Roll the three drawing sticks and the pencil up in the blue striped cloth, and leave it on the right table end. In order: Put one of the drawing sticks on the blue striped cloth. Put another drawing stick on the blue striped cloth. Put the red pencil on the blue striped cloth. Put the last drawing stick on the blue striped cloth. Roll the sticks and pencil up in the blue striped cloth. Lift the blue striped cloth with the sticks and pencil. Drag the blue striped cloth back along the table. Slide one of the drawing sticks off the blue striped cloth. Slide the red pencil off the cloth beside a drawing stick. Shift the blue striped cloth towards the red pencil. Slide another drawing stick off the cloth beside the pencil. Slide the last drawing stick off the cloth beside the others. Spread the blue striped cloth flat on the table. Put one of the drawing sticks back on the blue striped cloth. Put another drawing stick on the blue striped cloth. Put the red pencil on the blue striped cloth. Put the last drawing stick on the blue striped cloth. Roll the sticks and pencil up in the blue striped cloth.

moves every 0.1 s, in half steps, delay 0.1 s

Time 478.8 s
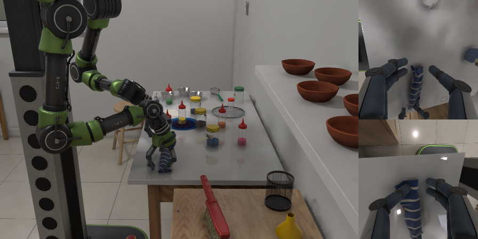C522 R478671569481598500402481499031t500475646i512523647m488523647e395619529 L477660624527596500596473501042t500530645i512470647m488471647e384606685

L508486501501500523500
L508486501499500521500
Rt500499500 L507486499499500521500
L507486499499500521500
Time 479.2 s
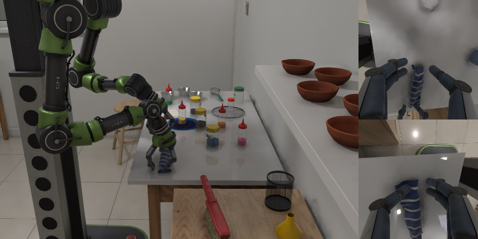C522 R478671569481598500402481499031t500475646i512523647m488523647e395619529 L479658624514599500599486501043t500531645i512470647m488470647e384609676

L507488499500500518500
L507490499500502516500
L504494499500500513500
L503496500500500510500
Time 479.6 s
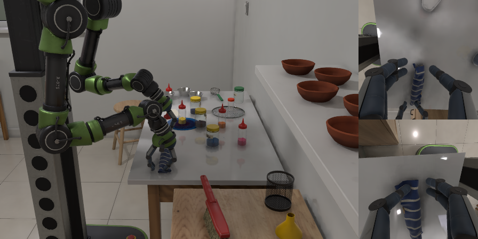C522 R478671569481598500402481499031t500475646i512523647m488523647e395619529 L480656624504600500600496501044t500531645i512470647m488470647e387613669

hold
hold
hold
R497498500t500499500
R497494500t500498500i500501500m500501500
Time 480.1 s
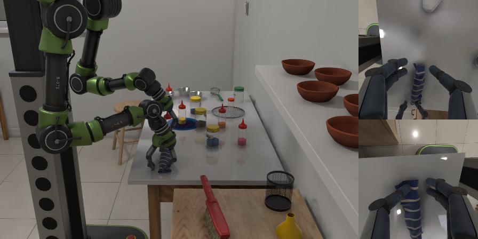C522 R478671569481598500402481499031t500475646i512523647m488523647e395619529 L480656624500600500600500501044t500531645i512470647m488470647e388614666

R497490500
R498484501t500497500i500503500m500503500
R500480503t500498500
R501478504t500497500i500504500m500504500
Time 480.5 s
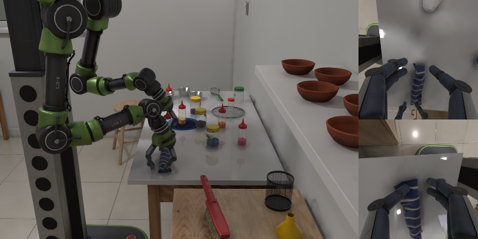C522 R477670569481598500402481499035t500473646i512525647m488525647e395619529 L480656624500600500600500501044t500531645i512470647m488470647e388614666

R503478510500500497500
R504480517501500494500t500497500i500504500m500504500
R509484526501500492500t500497500
R511490532500500490500t500497500i500503500m500503500
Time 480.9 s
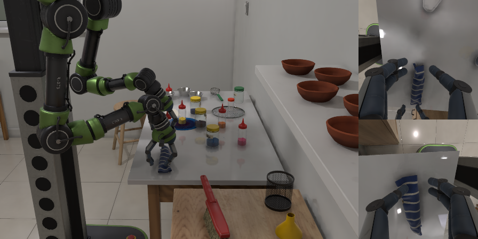C522 R478666570482598500402482499041t500470646i512529647m488528647e396619529 L480656624500600500600500501044t500531645i512470647m488470647e388614666

R512494534500500490500t500497500i500503500m500503500
R512496534500502490500t500497500i500503500m500504500
R511498535501502489500t500496500i500504500m500504500
R510498538501500489500
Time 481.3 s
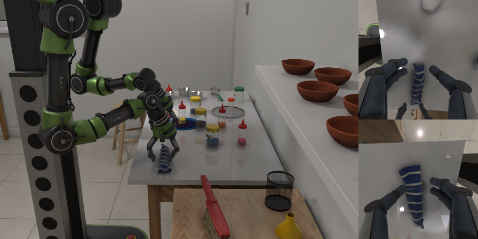C522 R480665576488599499401488499048t500467646i512532647m488532647e399620529 L480656624500600500600500501044t500531645i512470647m488470647e388614666

R508502538500500490500
R505506537501500492500i500502500m500502500
R502510537501500494500t500499500
R501512536501500494500
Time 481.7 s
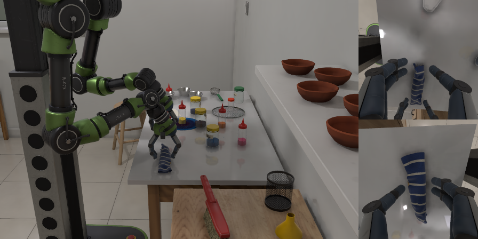C522 R482665583494600499400494499054t500464646i512535647m488535647e401620529 L480656624500600500600500501044t500531645i512470647m488470647e388614666

R501514533501500494500
R500516528
R499520521500500497500
R497522513
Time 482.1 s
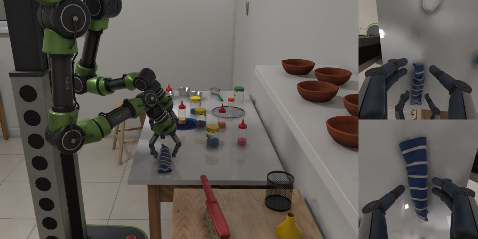C522 R482668589497600500400497499055t500463646i512536647m488536647e404621530 L480656624500600500600500501044t500531645i512470647m488470647e388614666

R498520507
R497518503
R498512501
R499510498
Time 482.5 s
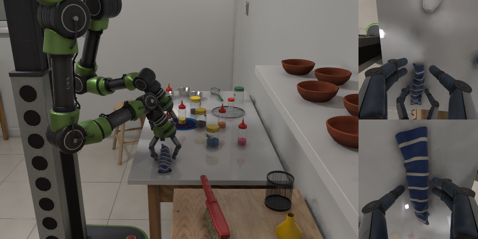C522 R482672590498600499400498499055t500463646i512536647m488536647e405621530 L480656624500600500600500501044t500531645i512470647m488470647e388614666

hold
R499502498
hold
Rt500501500m500499500
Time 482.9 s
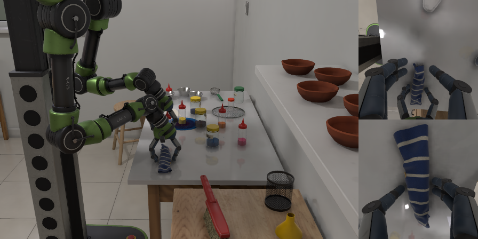C522 R482673590498600500400498499055t500463646i512536647m488536647e404621530 L480656624500600500600500501044t500531645i512470647m488470647e388614666

Rt500504499i500497499m500497499
Rt500509498i500493499m500493499
Rt500513497i500490498m500490498
Rt500510498i500492499
R499500498t500499502i500500501m500500501
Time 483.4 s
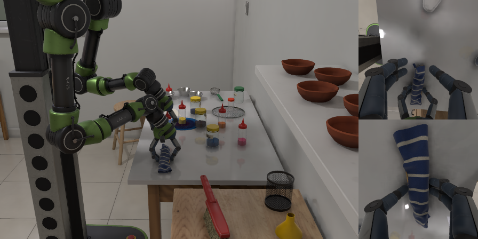C522 R482673590498600500400498499038t500474643i512528645m488528645e404621530 L480656624500600500600500501044t500531645i512470647m488470647e388614666

Rt500496502i500502501m500502501
Rt500495502i500502501
R500500500t500500501i500498501m500498501
Rt500504500i500498500m500497500
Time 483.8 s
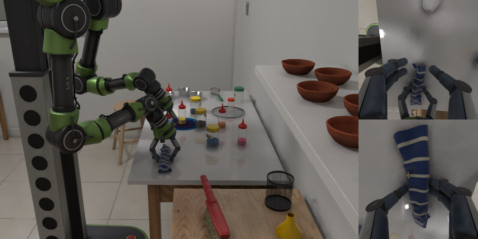C522 R482673590498600500400498499041t500471645i512529646m488529646e404621530 L480656624500600500600500501044t500531645i512470647m488470647e388614666

Rt500509498i500494499m500494499
Rt500512497i500492498m500492498
Rt500508498
Rt500503500i500496500m500496500
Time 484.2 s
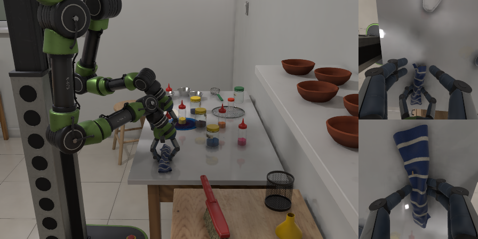C522 R482673590498600500400498499025t500481643i512523645m488522645e404621530 L480656624500600500600500501044t500531645i512470647m488470647e388614666

hold
Rt500499501i500500501m500500501
Rt500499501
Rt500499501
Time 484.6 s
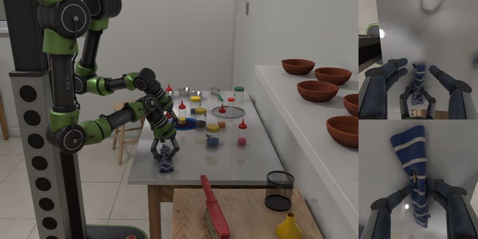C522 R482673590498600500400498499023t500481644i512521646m488520646e405621530 L480656624500600500600500501044t500531645i512470647m488470647e388614666

hold
hold
hold
Rt500499500
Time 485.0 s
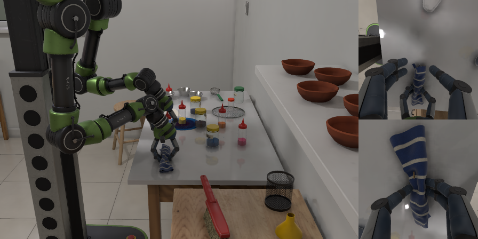C522 R482673590498600500400498499024t500480645i512521646m488521646e405621530 L480656624500600500600500501044t500531645i512470647m488470647e388614666

hold
hold
Rm500501500
hold
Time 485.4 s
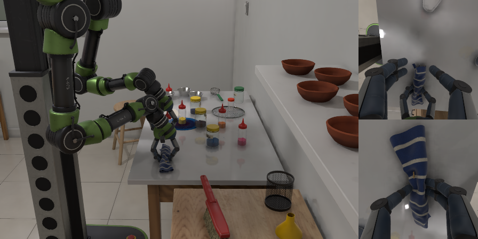C522 R482673590498600500400498499025t500479645i512521646m488521646e405621530 L480656624500600500600500501044t500531645i512470647m488470647e388614666

hold
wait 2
Rt500498500i500502500m500501500
R499498498t500494501i500505501m500504501
Rt500492501i500507501m500507501
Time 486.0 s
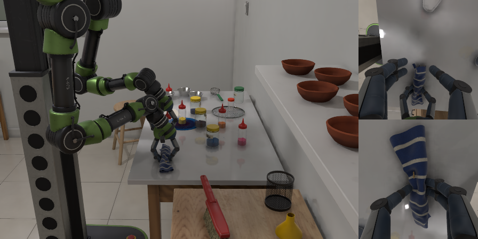C522 R482673590498600500400498499026t500479645i512522646m488522646e405621530 L480656624500600500600500501044t500531645i512470647m488470647e388614666

Rt500492500i500506500
Ri500504500m500504500
hold
Rt500499500
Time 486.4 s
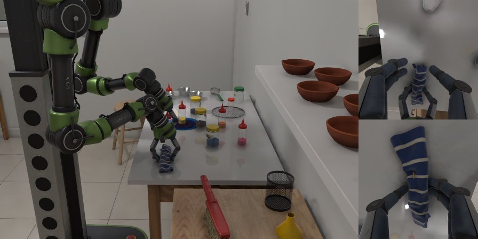C522 R482673590498600500400498499041t500470645i512528647m488528647e404621530 L480656624500600500600500501044t500531645i512470647m488470647e388614666

Rt500498500i500503500m500503500
Rt500495500i500505500m500506500
R499496498t500498500i500503500m500503500
R497490500t500495500i500505500m500505500
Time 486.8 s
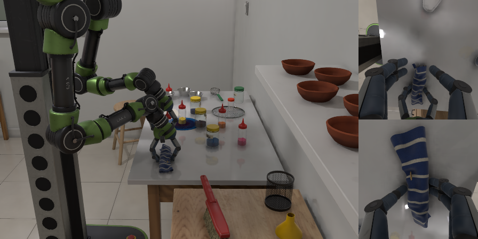C522 R482673590498600500400498499046t500468645i512531647m488531647e404621530 L480656624500600500600500501044t500531645i512470647m488470647e388614666

R497482500
R497474500
R498470501
R498468501
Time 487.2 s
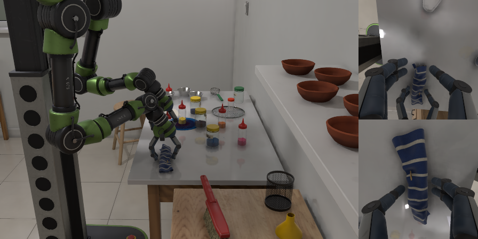C522 R482670590498600500400498499055t500464645i512535647m488535647e404621530 L480656624500600500600500501044t500531645i512470647m488470647e388614666

R500470500
R500476500
R500482500
R497490500
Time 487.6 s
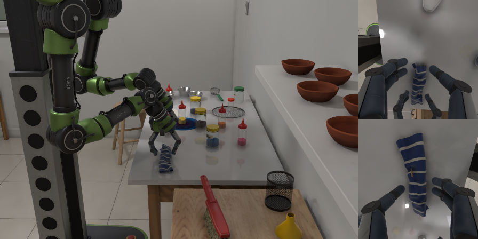C522 R482665590498600500400498499055t500463645i512535647m488535647e405621530 L480656624500600500600500501044t500531645i512470647m488470647e388614666

hold
hold
hold
R500498500 L497500497
R502498499m500499500 L496500495498500501500t500499500i500501500m500501500
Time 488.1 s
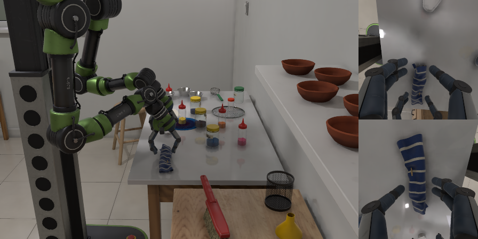C522 R482664590498600500400498499055t500463645i512535647m488535647e405621530 L480656624500600500600500501044t500531645i512470647m488470647e388614666

R504498499500500503500t500504500i500497500m500497500 L495502491495500504500
R504500499499500506500t500503500 L495504488494500505500
R503500497498500510500t500504500i500496500m500497500 L495506484492500506500
R505500496498502510500t500509498i500492498m500492498 L493506482491500508500
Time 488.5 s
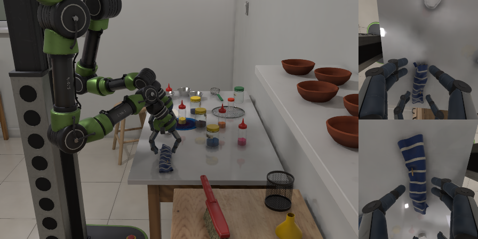C522 R483664590497600499400497499051t500466645i512534647m488533647e406621531 L480656623499600498600502501042t500530645i512471647m488471647e389614666

R505500496496502511500t500501500i500499500m500498500 L491506476489502509500t500496499i500503499m500503499
R506500495497502513500t500507499i500494499m500494499 L490506475489502509500t500498500i500502500m500502500
R506500495497500513500t500501501i500498501m500498501 L490508472486502509500t500497500i500503500m500503500
R505502493497500513500t500504500i500497500m500497500 L490508472486500509500
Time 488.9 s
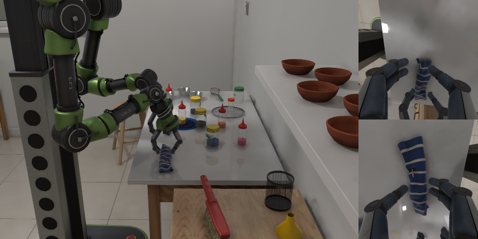C522 R483664590490599498401490500042t500470645i512529646m488529646e408621534 L478658619494599492600506500038t500528645i512473646m488473646e390615665

R508502494497502513500t500511497i500492498m500491498 L491508474486500509500t500497500i500502500m500502500
R506500495496502514500t500504500i500496500m500495500 L491510474488500510500t500501500i500500501m500500501
R508502494496502514500t500502502i500497501 L493514475486502509500t500497500i500503500m500503500
R505502493496502514500t500500502i500498501m500498501 L495516475486502509500t500500501i500501500m500501500
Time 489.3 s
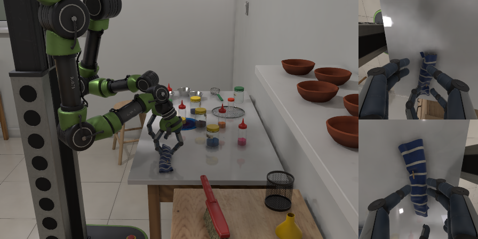C522 R485664589482598496402482501026t500479643i512523645m488522645e412621537 L477659614488598484599512499034t500526645i512474647m488474647e391615664

R505504493497502513500t500503501i500496501m500496501 L497520477485502507500t500496499i500503499m500503499
R505506493497502513500t500505500i500495500m500496500 L497520477485502507500t500499500i500501500m500501500
R505508493497502513500t500505500i500495500m500495500 L496520480487502506500
R504508492496502511500t500503499i500498499m500497499 L496518480488502505500
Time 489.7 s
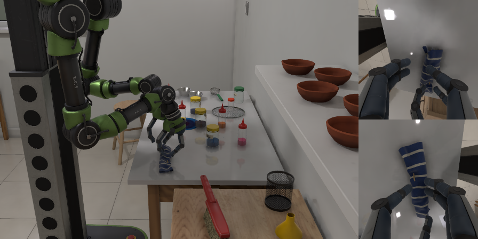C522 R486665587474596494403474503022t500480645i512520647m488519647e415621540 L476663610483596476599517497030t500524645i512476646m488476646e392616663

R502506493498502510500t500509497i500493498m500492498 L496516485491500505500t500501500
R501504494498502507500t500501500i500499500m500499500 L497514490493500504500
R499504496499502506500t500504499i500496499m500497499 L498512494
Rt500498502i500500501m500500501
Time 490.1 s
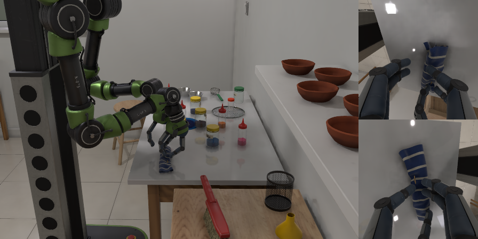C522 R486666586468594493405468505010t500487644i512515645m488513645e418621542 L476666607480593470598519495031t500525645i512476647m488476647e392616662

Rt500502500i500498500m500498500 L497504497
Rt500507497i500495498m500494498
Rt500501500i500500501m500500501
Rt500497501i500501501
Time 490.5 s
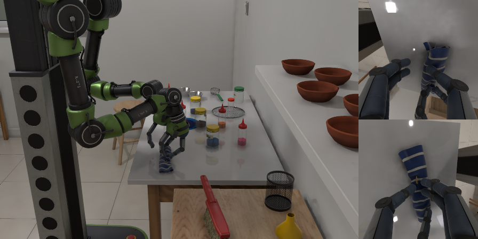C522 R486667586466594493406467505007t500488644i512513645m488512646e418621542 L475667607480593470598520495031t500525645i512476647m488476647e392616662

hold
hold
Rm500501500
hold
hold
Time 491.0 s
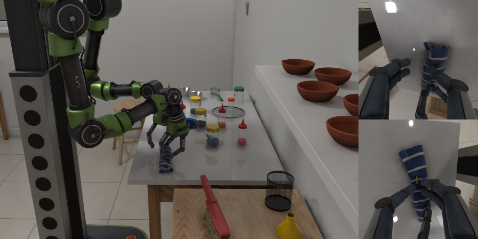C522 R486667586466594493406467505011t500486645i512514646m488513647e418621542 L475667607480593470598520495031t500525645i512476647m488476647e392616662

L498502501
L498506501
hold
L499506498
L499506498
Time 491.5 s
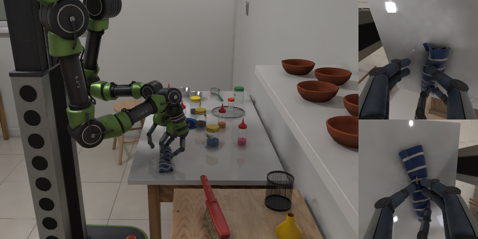C522 R486667586466594493406467505011t500486645i512514646m488513647e418621542 L476668607480593470598520495031t500525645i512476647m488476647e392616662

L499506498
L497506500
L497506500
L497508500
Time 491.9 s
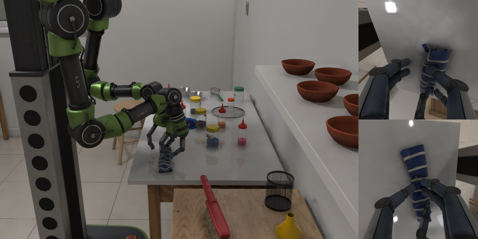C522 R486667586466594493406467505011t500486645i512514646m488514647e418621542 L476669607480593470598520495031t500525645i512476647m488476647e392616662

L500506500t500500501
L500504500
hold
L497498500
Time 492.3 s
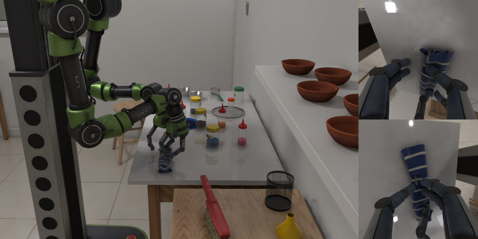C522 R486667586466594493406467505011t500486645i512514646m488514647e418621542 L476670607480593470598520495030t500524645i512476647m488476647e392616662

hold
Lt500502500
L499500498
hold
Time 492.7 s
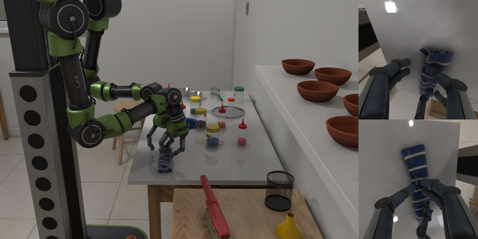C522 R486667586466594493406467505011t500486645i512514646m488514647e418621542 L475670607480593470598520495031t500524646i512476647m488476647e392616662

hold
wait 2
R499500498
R499502498500502500500
R497502497500502503500
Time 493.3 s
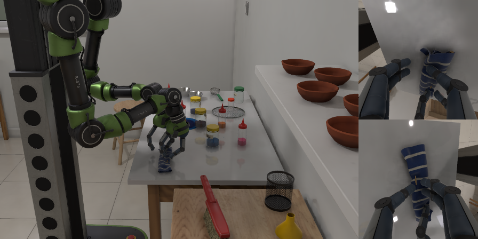C522 R486667586466594493406467505011t500486645i512514646m488514647e418621542 L475670607480593470598520495031t500525646i512476647m488476647e392616662

R497502497500504503500
R497504497501504504500
R497506497501504504500
R497506497501504504500
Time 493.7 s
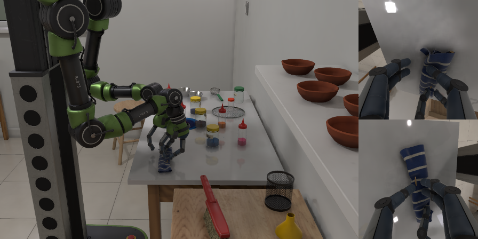C522 R486668586464593494407465507011t500486645i512514646m488514647e419621542 L475670607480593470598520495031t500525646i512476647m488476647e392616662

R499506498501504504500
R499506498501506504500
R497508497501506504500
R497510497501504504500
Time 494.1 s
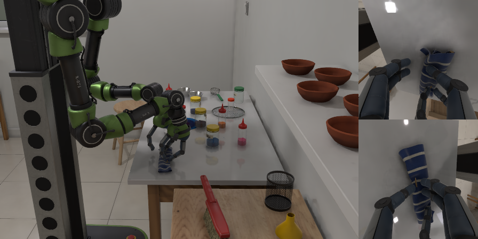C522 R486669585462592496408462510011t500486645i512514646m488514647e420621542 L475670607480593470598520495031t500525646i512476647m488476647e392616662

R497510497500502503500
R499510498
R497510497
R496508498
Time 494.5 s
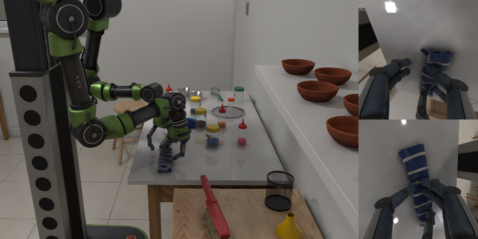C522 R486671585460592496409460511011t500486645i512514646m488514647e420621543 L475670607480593470598520495031t500525646i512476647m488476647e392616662

R496506498
hold
hold
hold
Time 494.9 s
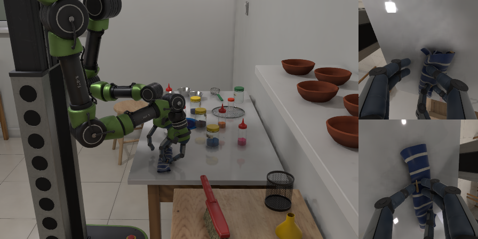C522 R486672585460592496409460511011t500486645i512514646m488513647e420621542 L475670607480593470598520495032t500525646i512476647m488476647e392616662

hold
R499498498
hold
hold
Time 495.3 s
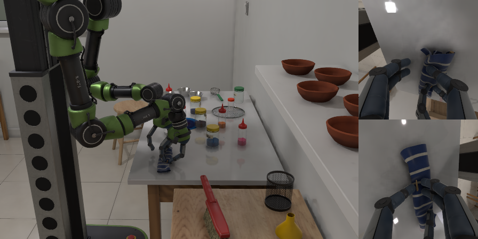C522 R486672585460592496409460511011t500486645i512514646m488513647e420621542 L475670607480593470598520495032t500525646i512476647m488476647e392616662

hold
R498500501
hold
hold
hold
